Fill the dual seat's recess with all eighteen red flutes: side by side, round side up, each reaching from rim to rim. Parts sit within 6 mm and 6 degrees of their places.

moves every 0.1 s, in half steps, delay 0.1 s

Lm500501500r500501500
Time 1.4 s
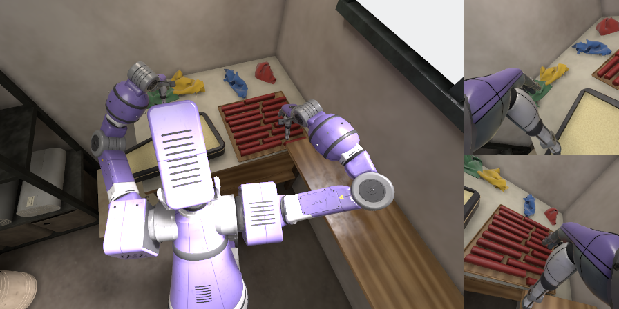C559 R556689399500600500490500600096t515488623i521606624m504606625r487607622e592641307 L436671420500600500510500400096t515512623i521394624m504394625r487393622e392673366

R498500498500498500500 L498502498500498500500t500494501i500506501m500506500r500506500
R496500496500496500500 L494506496500496500500t500489501i500511501m500512500r500512500
R493500490500490500500 L489516487500490500500t500488501i500512501m500512500r500512500e479500489
R489500483500482500500 L483524477500484500500t500487500i500512500m500512500r500512500e465496480
R485498475500476500500 L480530469500480500500t500488500i500511500m500512500r500512500e461496476
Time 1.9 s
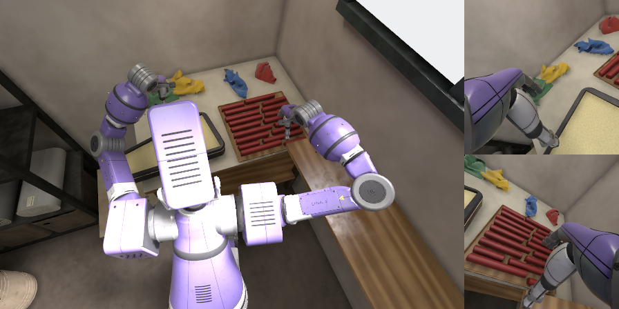C559 R555689397500600500485500599096t515488623i521606624m504606625r487607622e593644306 L434673418500600500515500401079t515500624i521407626m504406625r488406622e388673364

R484500471500472500500 L476534467500476500500t500488500i500511500m500512500r500512500e458496472
R482500471500470500500 L472540466500474500500t500488500i500511500m500512500r500512500e458494470
R481502473500470500500 L472542464498474500500t500489500i500511500m500512500r500512500e460494470
R483500475498470500500 L470538464498474500500t500490500i500512500m500512500r500512500e460492468
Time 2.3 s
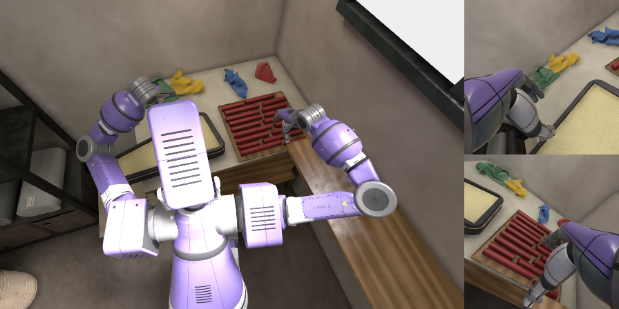C559 R551689391500600501466499594096t515488623i521606624m504606625r487607622e596649303 L429681411500600501531501405049t515485624i521421626m504421625r488421622e379672358

R483502473498470500500 L470538462500474500500t500491500i500506500m500505500r500505500e464492468
R484500471500470500500 L468540462500474500500t500498500i500505500m500505500r500504500e464490466
R484500471500472500500 L470540460500474500500t500497500r500502500e466490466
R482500471498470500500 L470540460498472500500t500497499i500504499e472488470
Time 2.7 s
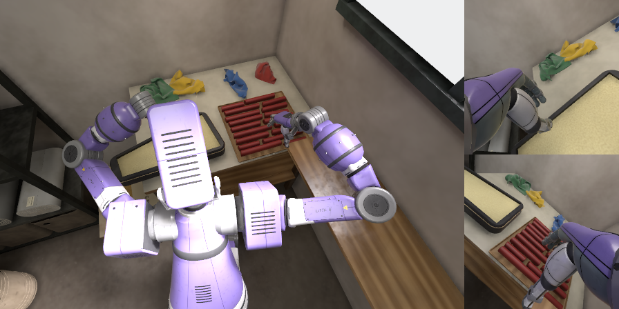C559 R548689387500600501449499586096t515488623i521606624m504606625r487607622e598653303 L423688404500600501546501411032t515477625i521430626m504430625r488429622e373671352

R481498473498470500500 L472536462498472500500t501489497i500507498m500504499e475486473
R481500473498470500500e502506502 L472538462498474500500t500498500i500502500m500501500e478488471
R481500475500472500500e504518504 L474538460500474500500t500502501i500498501m500499500e478488471
R481502473500470500500 L472540458500474500500e480490471
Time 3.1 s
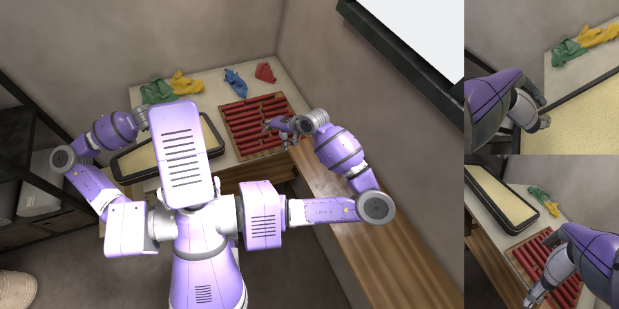C559 R544689380500600500430500571096t515488623i521606624m504606625r487607622e599657302 L417697395500600500565500424022t516471623i521435625m504434625r488431622e366668344

R481502473500470500500 L472538462500474500500e481492473
R481502473498470500500 L472538464498474500500e483492475
R479500473498470500500 L472538464498474500500e487492477
R481500473500472502500 L474536466498474500500
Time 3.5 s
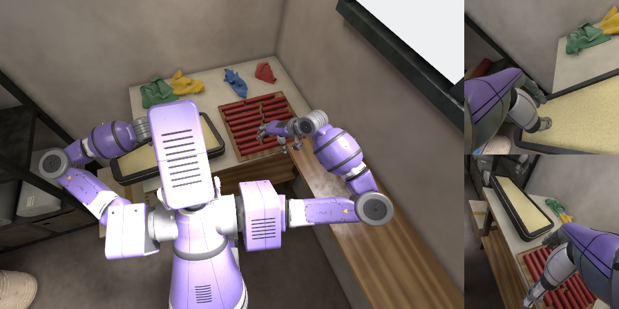C559 R541689375500600500418500557096t515488623i521606624m504606625r487607622e600660303 L412704388500600501576500436027t515474624i521432626m504432625r488431622e364667340

R485500475500476500500 L478532471500478500500e491498483
R489500481500482500500 L483524477500484500500
R491502487498488500500 L489514485500490500500
R494502494498494500500 L494510494498494500500
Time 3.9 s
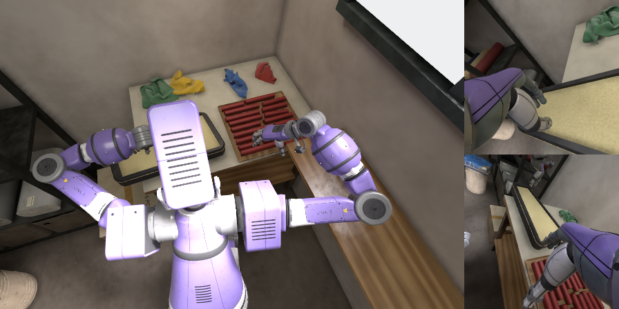C559 R537689370500600500408500540096t515488623i521606624m504606625r487607622e600662305 L407711381500600501586500449027t515474624i521432626m504432625r488431622e361667336

L496504498
hold
hold
hold
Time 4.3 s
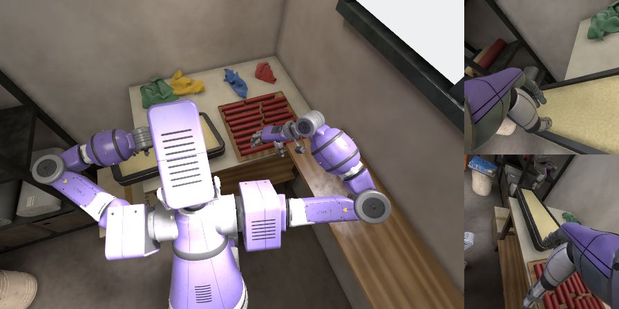C559 R537689369500600500408500539096t515488623i521606624m504606625r487607622e600663305 L406712381500600500587500451027t515474624i521432626m504432625r488431622e361667336

B501499497
B502497488
B504494476
B506490463
B508486452
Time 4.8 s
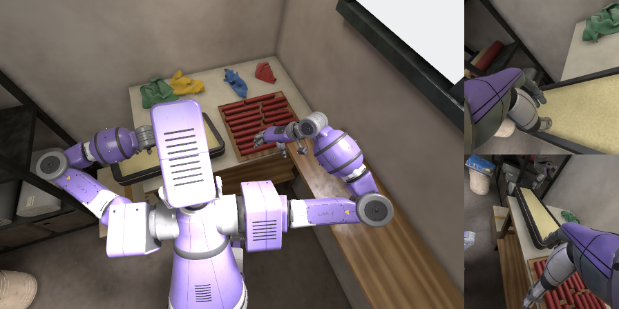C559 R542689368500600500410500543096t515488623i521606624m504606625r487607622e604663300 L412712385500600500585500447027t515474624i521432626m504432625r488431622e366667344

B509483441
B510482434
B511480428
B512479424
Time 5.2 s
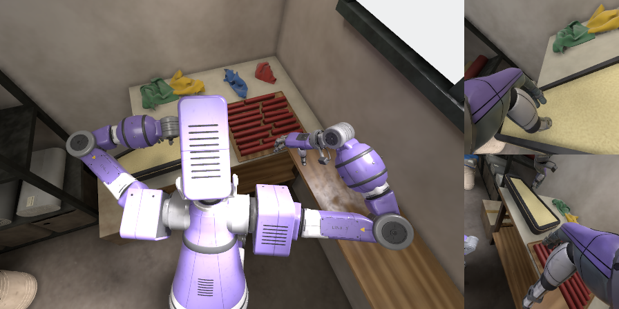C559 R563689359500600500418500558096t515488623i521606624m504606625r487607622e612663280 L438712399500600500574500433027t515474624i521432626m504432625r488431622e387667368

B513478419
B513477418
B512477419
B511479425
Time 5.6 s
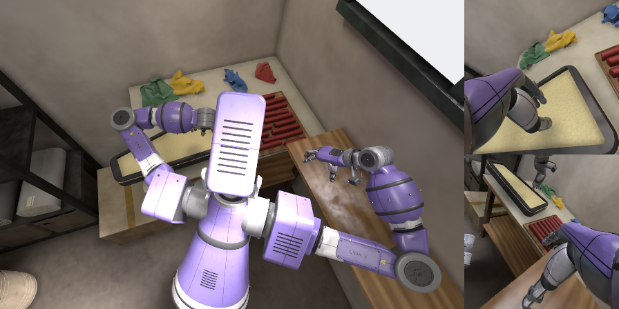C559 R588689343500600500434500575096t515488623i521606624m504606625r487607622e618663255 L476712411500600500557500418027t515474624i521432626m504432625r488431622e420667393

B511481430
B510482436
R500500500500498500500 B509485445
B507488455
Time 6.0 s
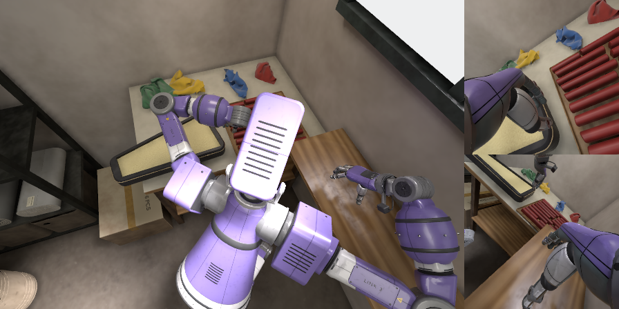C559 R604689327500600500448500586096t515488623i521606624m504606625r487607622e618663238 L506712414500600500541500409027t515474624i521432626m504432625r488431622e442667404

B505491466
B503494479
B502497491
hold
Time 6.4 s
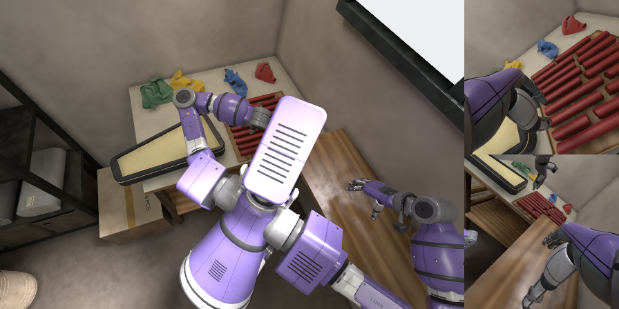C559 R612689316500600500457500590096t515488623i521606624m504606625r487607622e616663226 L523712412500600500531500405027t515474624i521432626m504432625r488431622e459667410

hold
hold
hold
hold
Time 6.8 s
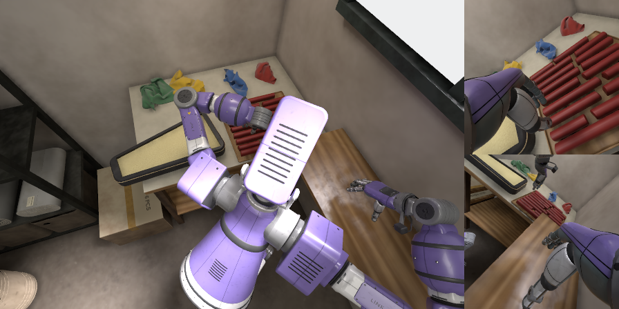C559 R613689316500600500457500590096t515488623i521606624m504606625r487607622e617663226 L524712413500600500531500405027t515474624i521432626m504432625r488431622e460667410

hold
L500506500
L502512502e498496500
L504526500e502492500
L504538500e502492500
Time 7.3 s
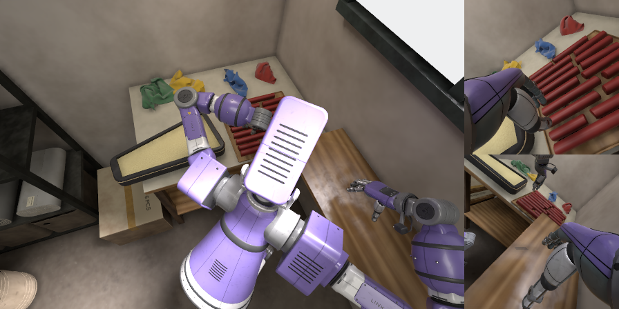C559 R613689316500600500457500590096t515488623i521606624m504606625r487607622e617663226 L524714413500600500531500405027t515474624i521432626m504432625r488431622e460667410

L504550498e506498502
Re500502500 L504554500e506500502
L504556502e510502503
L500556502500502500500
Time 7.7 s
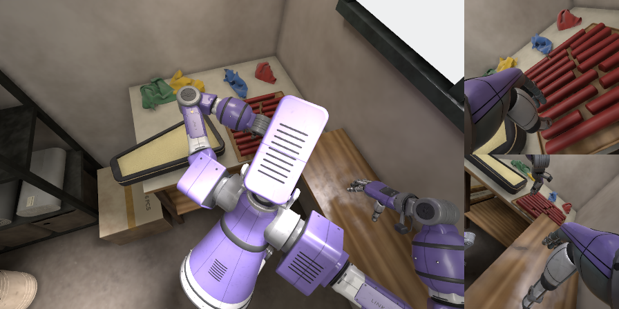C559 R613689316500600500457500590096t515488623i521606624m504606625r487607622e617663226 L525726413500600500531500405027t515474624i521432626m504432625r488431622e462667410

L502546502
L502544500
L502532500
L500518500e504502502
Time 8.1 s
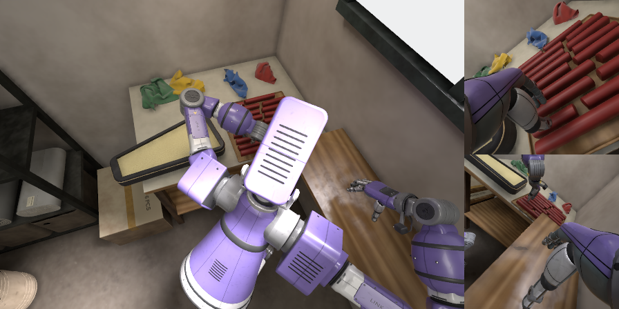C559 R613689316500600500457500590096t515488623i521606624m504606625r487607622e617663226 L526734413500600500530500405027t515474624i521432626m504432625r488431622e463671411

L500506500
hold
hold
hold
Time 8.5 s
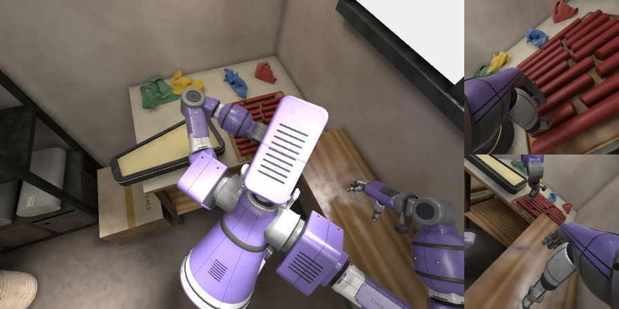C559 R613689316500600500457500590096t515488623i521606624m504606625r487607622e616662226 L526735413500600500530500405027t515474624i521432626m504432625r488431622e464670411

L500504500
L500512500
L498518500
L496522500
L496522500
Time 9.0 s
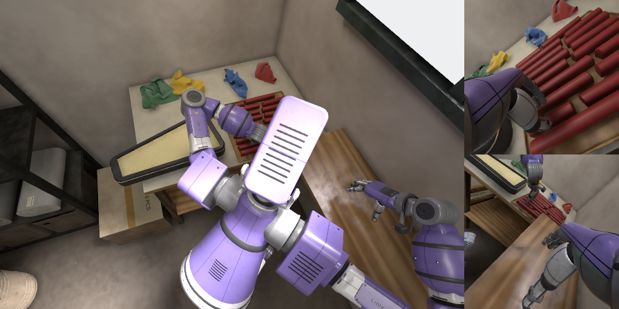C559 R613689316500600500457500590096t515488623i521606624m504606625r487607622e616662226 L525737413500600500530500405027t515474624i521432626m504432625r488431622e464671411

L498518498
L502510496
L502506492
L502502492
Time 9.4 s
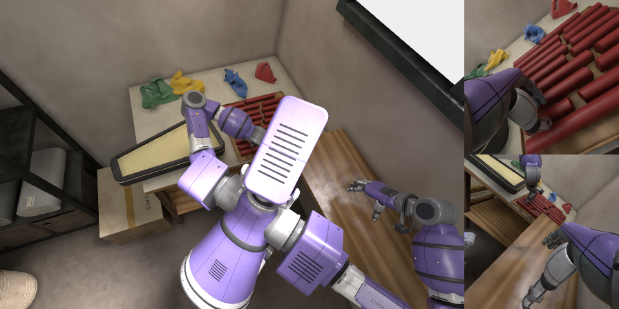C559 R613689316500600500457500590096t515488623i521606624m504606625r487607622e616662226 L525741413500600500530500405027t515474624i521432626m504432625r488431622e464673412

L500500492
L500500494
L500502494
hold
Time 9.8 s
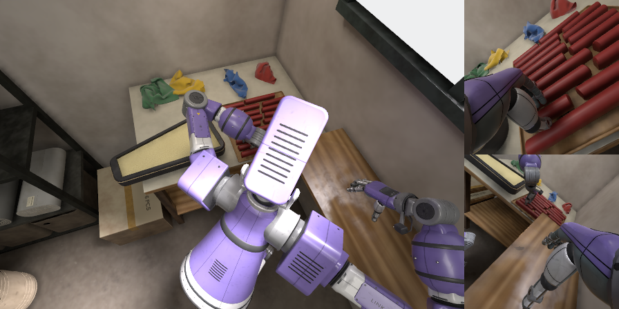C559 R613689316500600500457500590096t515488623i521606624m504606625r487607622e616662226 L525741411500600500530500405027t515474624i521432626m504432625r488431622e465673412

hold
hold
L500502502
L500504504502500500500
L500506504
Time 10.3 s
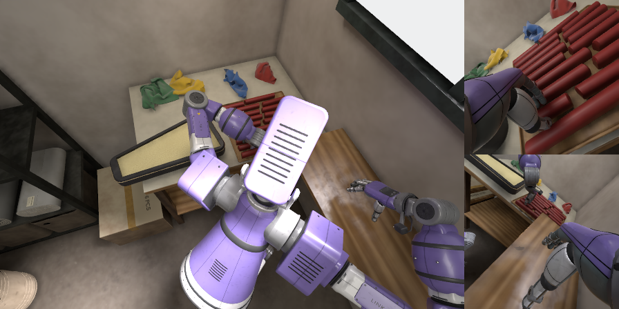C559 R613689316500600500457500590096t515488623i521606624m504606625r487607622e616662226 L525742411500600500530500405027t515474624i521432626m504432625r488431622e465674412

L500508504
L500510502
L500510502
L500508502
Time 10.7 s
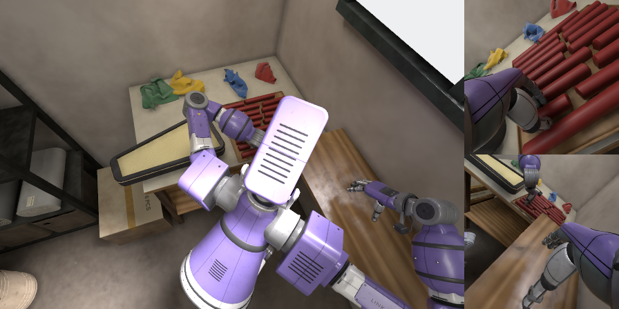C559 R613689316500600500457500590096t515488623i521606624m504606625r487607622e616662226 L525743412500600501530501405027t515474624i521432626m504432625r488431622e466675412

L500510502
hold
Lm500498501
hold
Lm500497502
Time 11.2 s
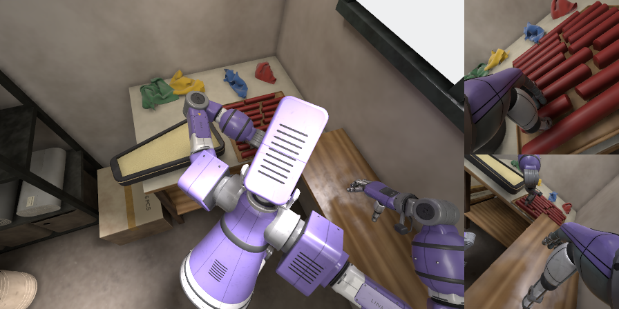C559 R613689315500600500457500590096t515488623i521606624m504606625r487607622e616662226 L525743412500600502530502405026t515475624i521432626m504434625r488431622e466675412

Lt500497500i500504500m500500501r500503500
Lt500495500i500506500m500503501r500505500
L498510500496500500500t500495500i500506500m500504501r500505500
Lt500495500i500506500r500505500
Lt500500499i500502499m500499500r500506500
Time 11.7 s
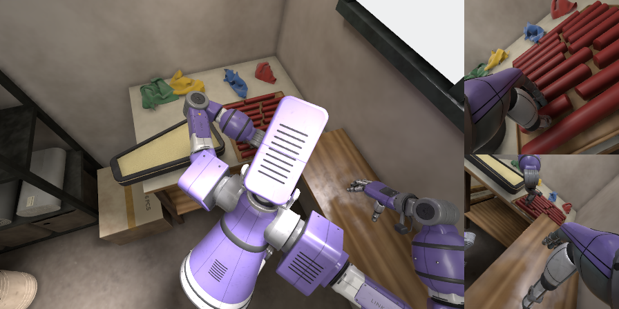C559 R613689316500600500457500590096t515488623i521606624m504606625r487607622e616662226 L525743412499600502531502405019t515471625i521437626m504437625r488436622e466675412

L500508498t500495499i500504499m500499500r500506500
Lt500492497i500505498m500500499
Lt500491498i500504499r500501500
Li500505499r500502499
hold
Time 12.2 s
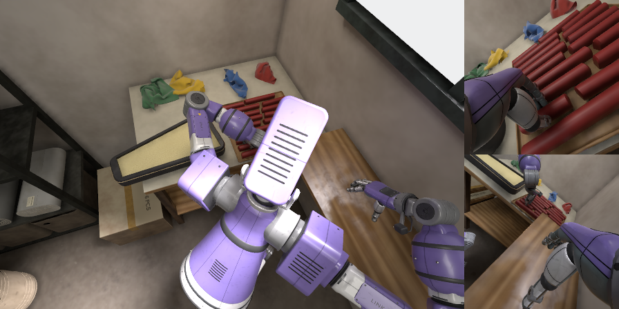C559 R613689316500600500457500590096t515488623i521606624m504606625r487607622e616662226 L526744412500600501530501405018t515471624i521438626m504438624r487441622e466675412

L498502500
L498498500
L498488500
L498478500e496484498
L500472500i499505498m500501500
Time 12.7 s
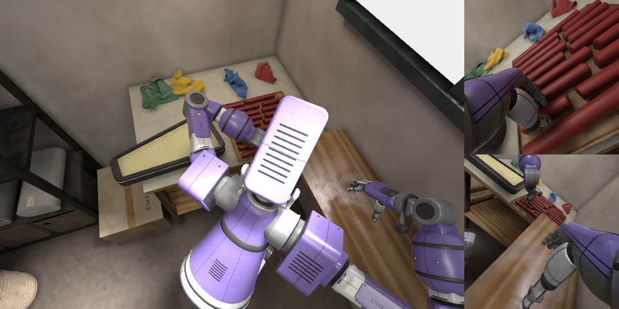C559 R613689316500600500457500590096t515488623i521606624m504606625r487607622e616662226 L525743412500600500530500405015t515469624i521439626m504438624r487442622e465674412

L500472500t500497499m500502500
L498470500t500497499i500502499
L498470498t500501502i500501501m500502501r500504500
L498472498m500503501
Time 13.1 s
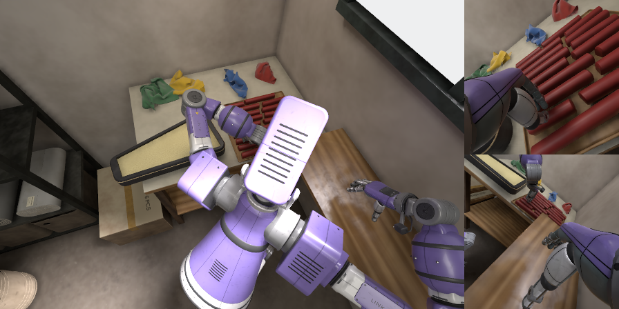C559 R613689316500600500457500590096t515488623i521606624m504606625r487607622e616662226 L525737412500600500530500405005t515462622i521444624m504439624r487442621e464671411

L500474500t500501502i500501501m500503501r500504500
L502480500t500497500i500503500m500505500r500504500
L502488500t500495500i500504500m500505500
L500494500i500504500m500505500
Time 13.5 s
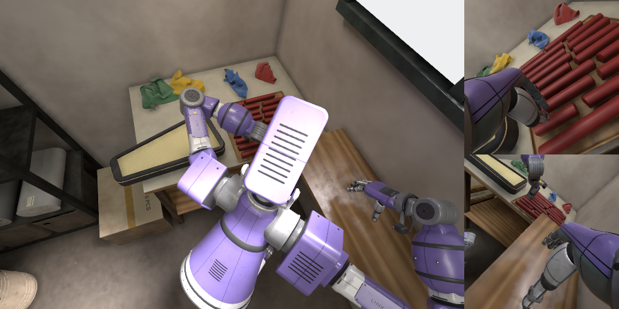C559 R613689316500600500457500590096t515488623i521606624m504606625r487607622e616662226 L525731412500600500530500405002t515462624i521446625m504444625r487448621e463669411

Lt500496500m500505500
Lt500497499m500501499
Lt501492498i500505499m500502499
Lt501490497i500506498m500502499
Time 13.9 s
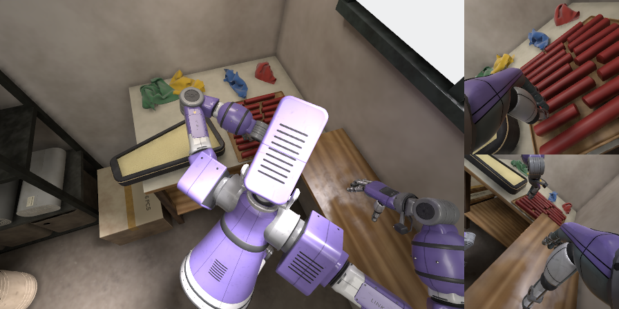C559 R613689316500600500457500590096t515488623i521606624m504606625r487607622e616662226 L525731412500600500530500405000t515459625i521448626m504449625r487449621e463669411

L502504500t500497498i500501499m500498500r500495501
L502508500t500509500i500492500m500490501r500491500
L500516500t500517500i500485500m500484501r500487500
L500524500t500516501i500485500m500485501r501491499
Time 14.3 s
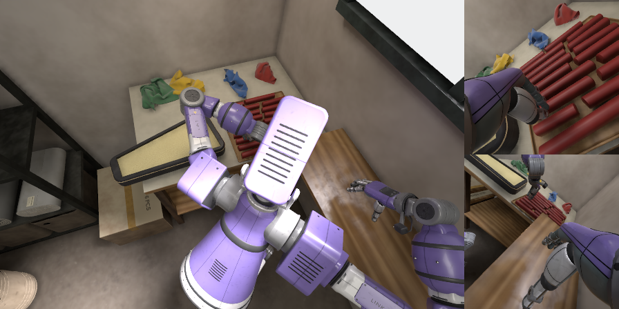C559 R613689316500600500457500590096t515488623i521606624m504606625r487607622e616662226 L525732412500600500530500405003t515461624i521444626m504443625r487443622e463670411

L498528500m500491500r500490500e504506502
L498530500500502500500
L500524502t500502500
L500522500
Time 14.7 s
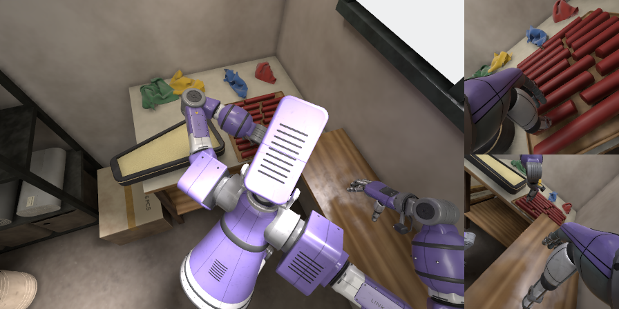C559 R613689316500600500457500590096t515488623i521606624m504606625r487607622e616662226 L525738412499600500530500405028t515474624i521432626m504431625r487431621e464671411

L502520500
L500518500
L500514500
L498510500
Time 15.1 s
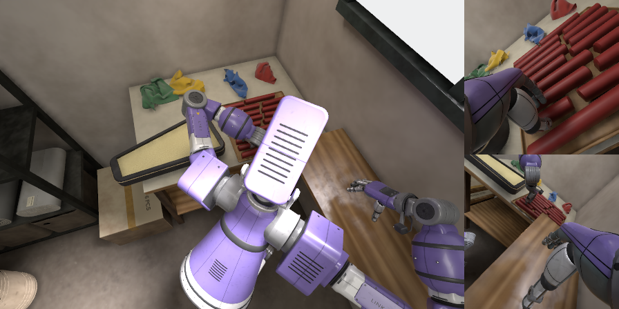C559 R613689316500600500457500590096t515488623i521606624m504606625r487607622e616662226 L525741412500600500530500404029t515475624i521431626m504431625r487431621e465673412

L500506500
hold
hold
hold
